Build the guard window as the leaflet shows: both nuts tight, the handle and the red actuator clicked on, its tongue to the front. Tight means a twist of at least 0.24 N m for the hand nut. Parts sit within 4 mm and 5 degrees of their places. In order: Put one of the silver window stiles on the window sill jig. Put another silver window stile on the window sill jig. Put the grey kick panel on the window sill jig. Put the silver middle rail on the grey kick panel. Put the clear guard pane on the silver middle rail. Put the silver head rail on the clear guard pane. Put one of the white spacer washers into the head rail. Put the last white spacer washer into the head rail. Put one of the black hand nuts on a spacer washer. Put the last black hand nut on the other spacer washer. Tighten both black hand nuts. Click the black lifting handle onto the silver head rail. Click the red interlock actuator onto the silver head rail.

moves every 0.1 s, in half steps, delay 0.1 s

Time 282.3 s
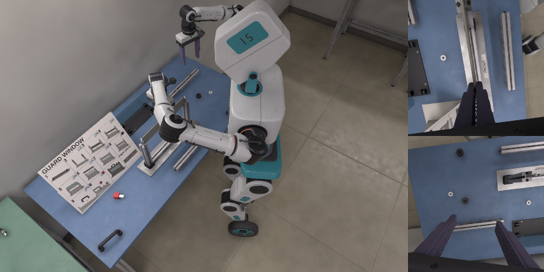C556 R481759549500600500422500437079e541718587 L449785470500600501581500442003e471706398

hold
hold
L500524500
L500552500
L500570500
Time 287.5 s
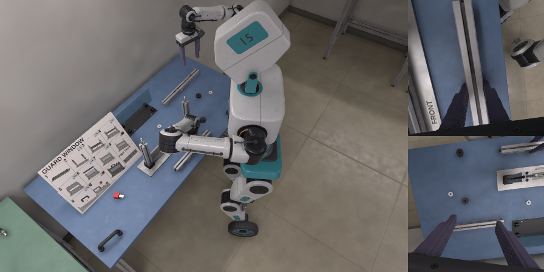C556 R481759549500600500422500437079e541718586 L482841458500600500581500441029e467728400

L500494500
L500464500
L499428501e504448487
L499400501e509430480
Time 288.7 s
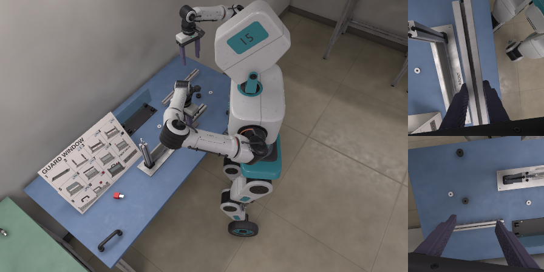C556 R481759549500600500422500437079e541718586 L472783462501600500581499441029e474699389

L389488539
L404512533
L426524525
L459520512
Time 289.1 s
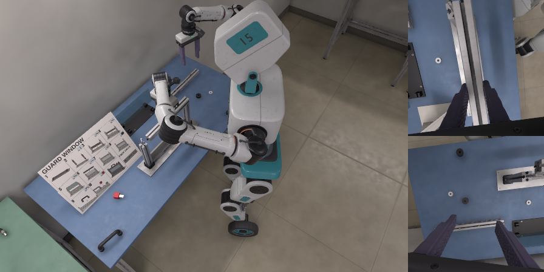C556 R481759549500600500422500437079e541718586 L451784470501600500581499441029e471706398

hold
L499500501500500503500
hold
L500500500
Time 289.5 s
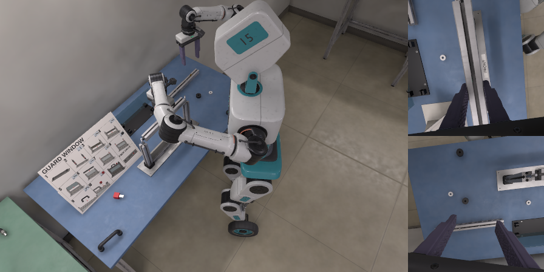C556 R481759549500600500422500437079e541718586 L449785470500600500581500441029e471707399

L501508501501500499500
L503514503506500497500
L501516501
L500512500
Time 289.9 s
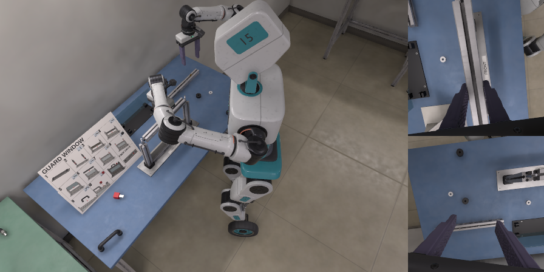C556 R481759549500600500422500437079e541718586 L450788470501600502581500441029e470709398

L497506497
L496502496
L497504494499500501500
L499506499494500503500
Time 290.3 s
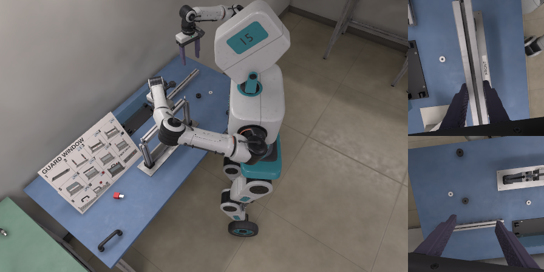C556 R481759549500600500422500437079e541718586 L449789470501600502581500441029e470709397

L501506501
L503504503
L503506503
L501508501
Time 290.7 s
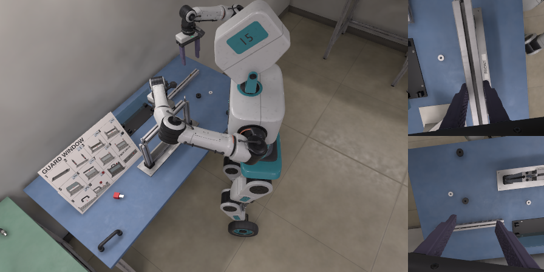C556 R481759549500600500422500437079e541718586 L449791470500600500581500441029e470710399

hold
hold
hold
L500520500e499504504
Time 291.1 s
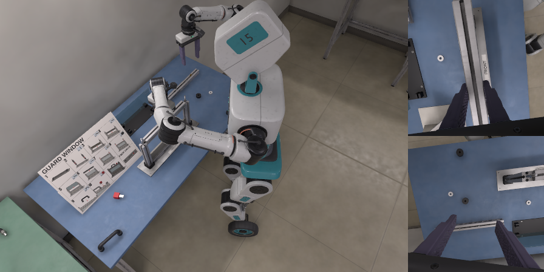C556 R481759549500600500422500437079e541718586 L449792470500600500581500441029e470710399

L500546500e496516504
L500564500e493528507
L499568499
L500570500
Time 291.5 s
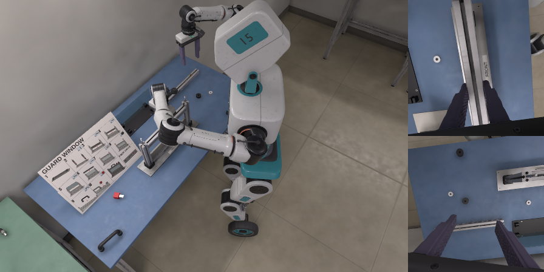C556 R481759549500600500422500437079e541717587 L449805470500600500581500441029e469716401

L500570500
L500562500
L500552500
L500534500
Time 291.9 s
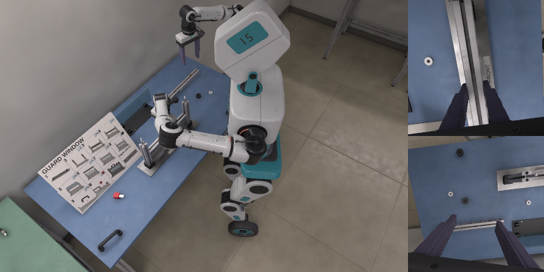C556 R481759549500600500422500437079e541717587 L449819470500600500581500441029e467724403

L500518500
L500506500
hold
hold
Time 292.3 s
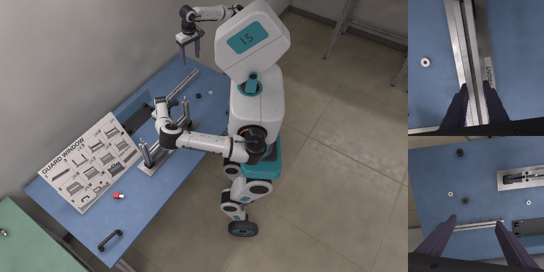C556 R481759549500600500422500437079e541717586 L449822470500600500581500441029e467725403

R500500500500500500460 L499502499500500500527
R500500500500500500460
R500500500500500500460
R500500500500500500463
L500502500
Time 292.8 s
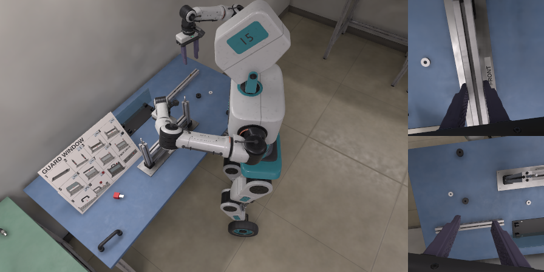C556 R481759549500600500422500437041e541718587 L449822470500600500581500441044e467725403

hold
R491512511500512500500 L503480497500498500500
R477532534500532500500 L501448490500496500500
R467546549500550500500 L503426469500486500500
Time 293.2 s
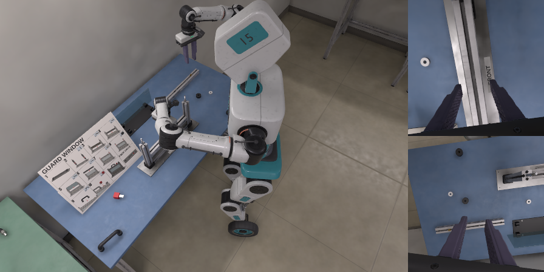C556 R479762552500600500416500446036e541719587 L449817469500600500582500443056e467722401

R464552555500562500500 L510420439500468500500
R463552553500568500500 L513426414500452500500e515434415
R463552553500572500500 L515436401499444499500e523438407
R466550553501566499500 L516444397500438497500e530448403
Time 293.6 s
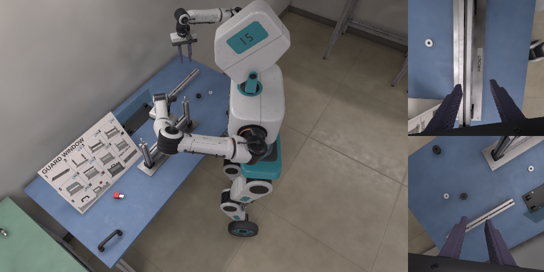C556 R472773563501600499401501487036e540722587 L451802454499600500594501467056e471708383

R467548552503554500500 L516446394500434497500
R474534537501536501500 L516448394499432499500
R489516517501516501500 L516450397499430499500
L516450397497428497500
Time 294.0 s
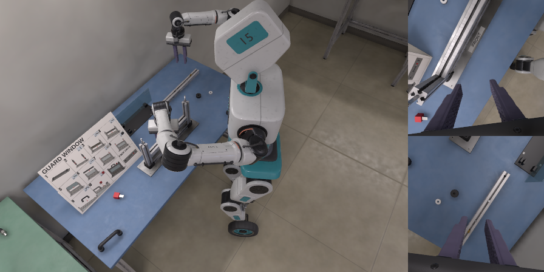C556 R466782572502600499403502523036e538723587 L455788429499600501597501524056e481700360

L515450398497428497500e564478420
L515450398499430499500e571484421
L513450397499430499500e574496421
L515448395500430497500e570518423
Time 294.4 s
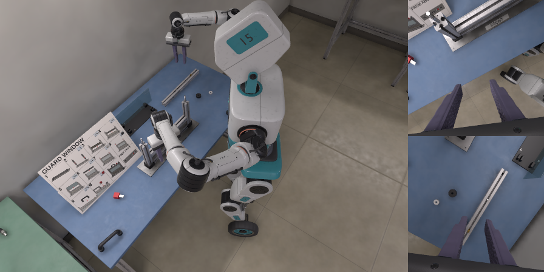C556 R466782572501600499403501523036e538723587 L459777406499600501571500571056e497697341

L516448394499432499500e567534426
L515448393497436497500e567534437
L515448393497442497500e567532448
L513452403499450499500e558530459
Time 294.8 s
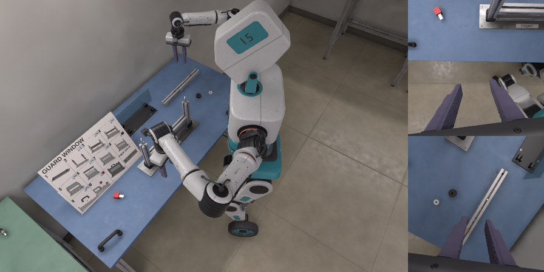C556 R466782572501600499403501523036e538723587 L462766386499600501534499594056e513705326

L511460417499462499500e541530471
L507474442496478499500e521520485
L502488473496490499500e506508494
hold
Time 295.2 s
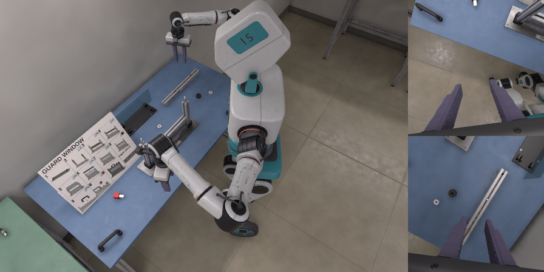C556 R466781572501600499403501523036e538723587 L464759370499600501511500599056e519710322

hold
hold
B500500504
B500500514
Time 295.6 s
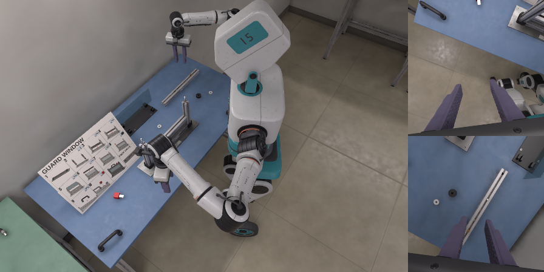C556 R465782572501600499403501523036e538723587 L464759370500600500509500600056e519710322

B500500527
R497498497 L501500499 B500500541
B500500553
L501500499 B500500562
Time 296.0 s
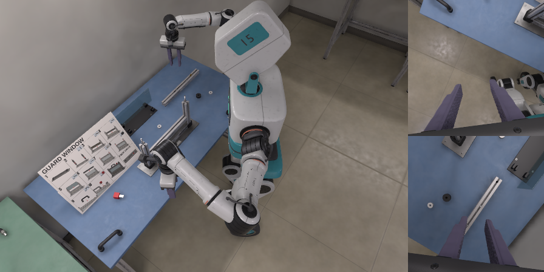C556 R454781562501600499401501513036e521723583 L473759361500600499500501600056e535710318

R500500497 B500500568
L501500499 B500500571
B500500570
B500500566
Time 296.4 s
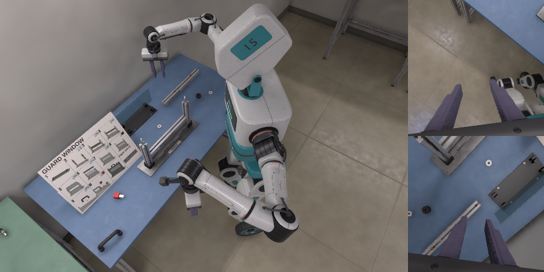C556 R430781532501600500401501489036e493722571 L497759342500600500476500597056e565710315

B500500559
B500500550
R500500503 B500500538
L499500501 B500500524
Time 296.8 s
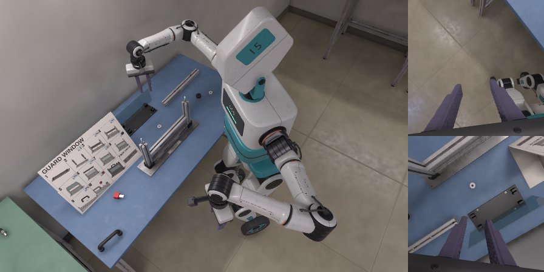C556 R420781512501600500403501475036e475722558 L514759333500600500462500593056e586710317

B500500510
R500500503 L497500503
hold
hold
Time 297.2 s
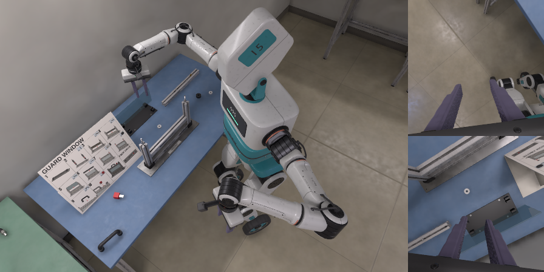C556 R418781509501600500404501472036e474723557 L517759332500600499459500591056e588710317

hold
R477520511500520500500
R453542521500542500500
R443552525500556500500
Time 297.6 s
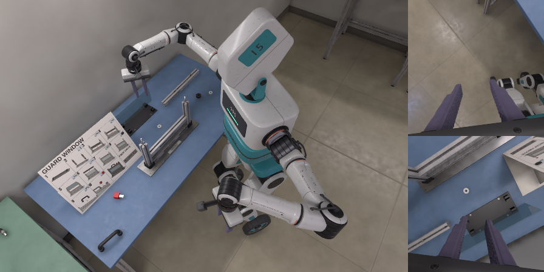C556 R413786511502600500401501487036e472723556 L517759332500600499459500591056e588710317

R442552526500564500500
R442550526500568500500
R442550526500566500500
R442552526501560501500
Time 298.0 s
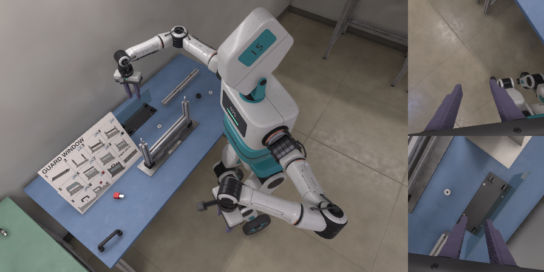C556 R400797517503600499407503537036e466725549 L517759332500600499459500591056e588710317

R446548525501552501500
R466528514500530503500
hold
hold
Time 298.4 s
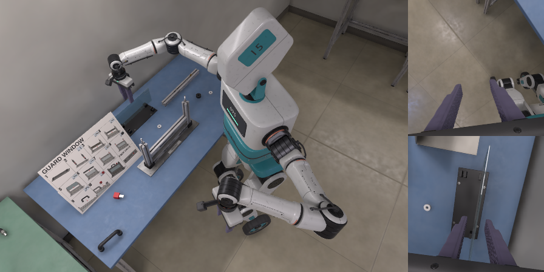C556 R393804520502600499419502558036e462728544 L517759332500600499459500591056e588710317

R500500500
R500506500
R500532500e496504496
R500558500
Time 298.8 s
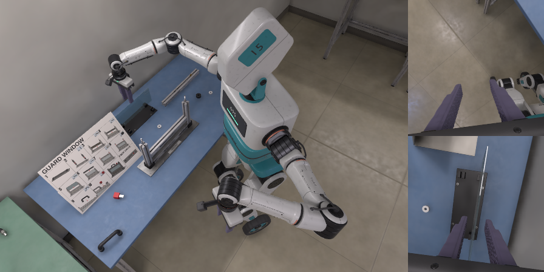C556 R393807520501600499419502558036e462728544 L517759332500600500459500591056e588710317

R500566500
R500560500
R500536500
hold
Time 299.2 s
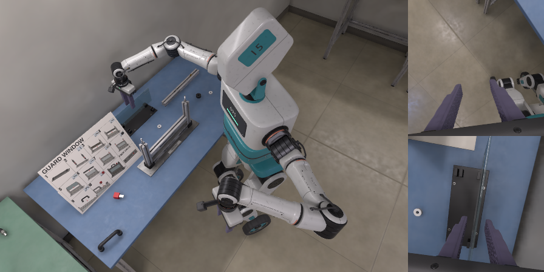C556 R393819520502600499419502558036e461732543 L517759332500600500459500591056e588710317

hold
hold
R500500500500500500464
hold
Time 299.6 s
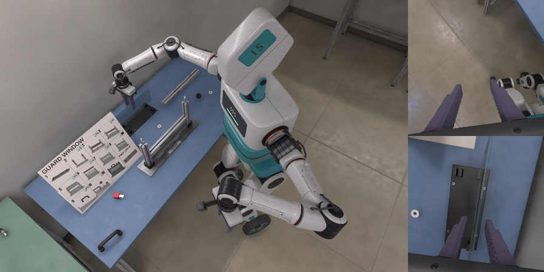C556 R393819520501600499419502558036e461732543 L517759332500600500459500591056e588710317

hold
hold
hold
hold
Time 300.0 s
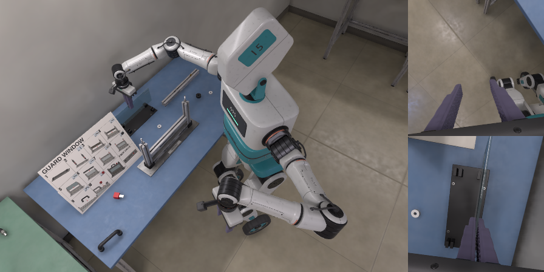C556 R393819520501600499419502558003e461732543 L517759332500600500459500591056e588710317

R500496500
R500474500
R500448500
R500424500
R499410499
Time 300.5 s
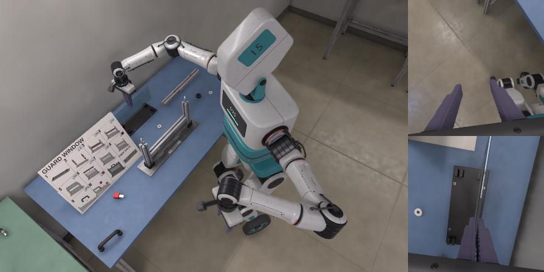C556 R393811520501600499419502558003e462729544 L517759332500600500459500591056e588710317

R499418499
R500438500
R500468500
R500490500
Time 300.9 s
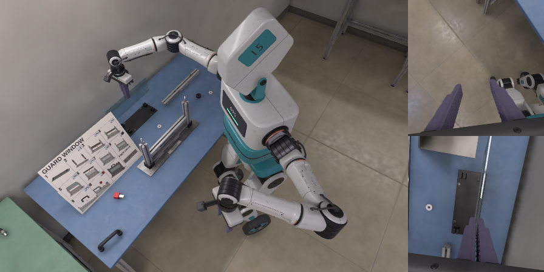C556 R393795520501600499419502558003e463725545 L517759332500600500459500591056e588710317

hold
hold
B500500499
B500500492
B500500479
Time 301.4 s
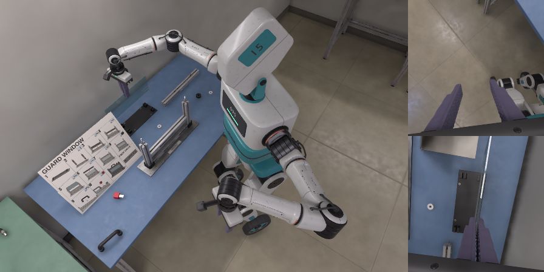C556 R393795521501600499419502559003e464725546 L516759333500600500460500592056e587710317

R501500501500502500500 L499500501 B500500465
R501500504 B500500452
L499500501 B500500442
B500500435
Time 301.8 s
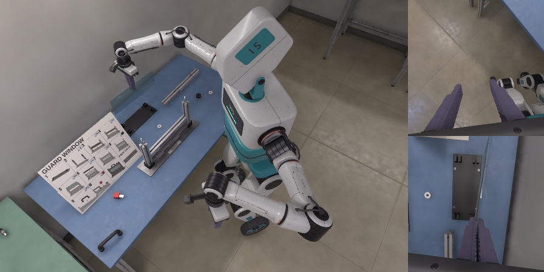C556 R403795541501600499427502568003e478725559 L502759339500600500471500596056e568710315

R501498501 B500500431
B500500430
B500500433
L500500500 B500500439
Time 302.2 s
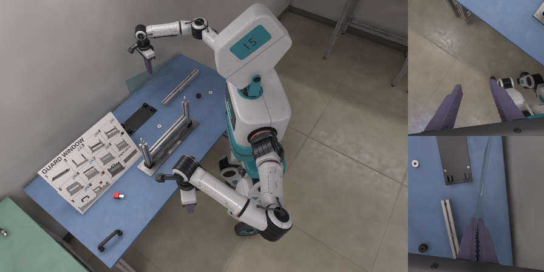C556 R426795573501600498443502582003e504725574 L479759354500600499492501600056e538710317

B500500447
B500500458
R499500499 B500500471
R497498497 L501500499 B500500485
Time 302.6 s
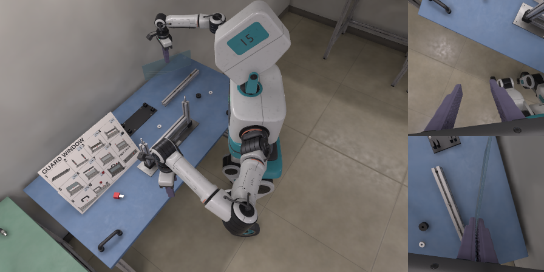C556 R446795593500600498456502590003e521725581 L466759368500600499507501600056e520710322

R496498496 L501500496
hold
hold
hold
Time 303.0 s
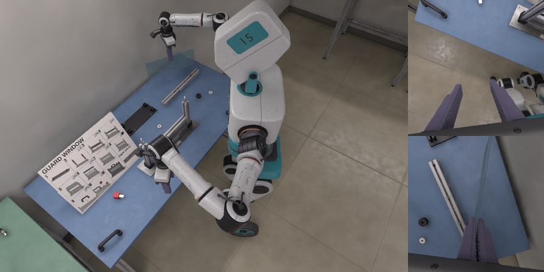C556 R448795594501600498458502591003e521725581 L465759369500600500509500600056e520710322

R501494499
R500464489
R499432479
R500406469
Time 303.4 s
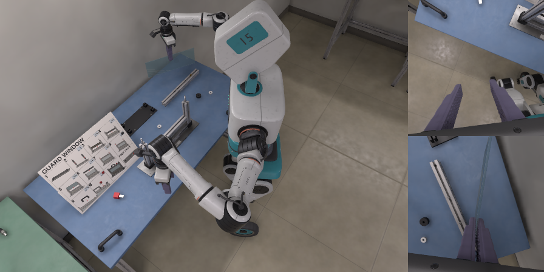C556 R448787591501600499458502591003e522722581 L465759369500600500509500600056e520710322

R500394463
R500390460
R502392456
R502400442
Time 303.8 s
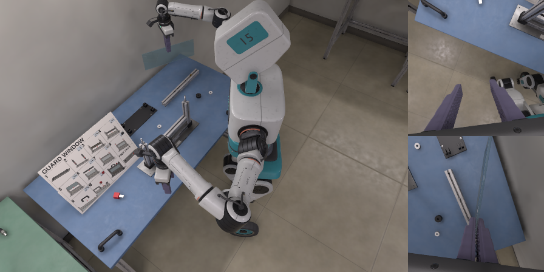C556 R448767584500600499458501591003e520714579 L465759369500600500509500600056e520710322

R501414424e489458480
R501440407500498500500
R501464393500496500500
R501482387499490499500
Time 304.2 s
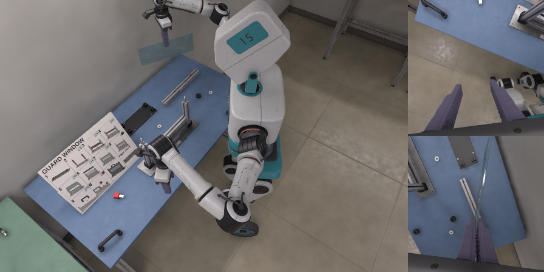C556 R448750566500600499457501590003e518707575 L465759369500600500509500600056e520710322

R501494384499486499500
R501500381499486501500
R501500381499484501500e473482473
R502500383499482499500e468478464
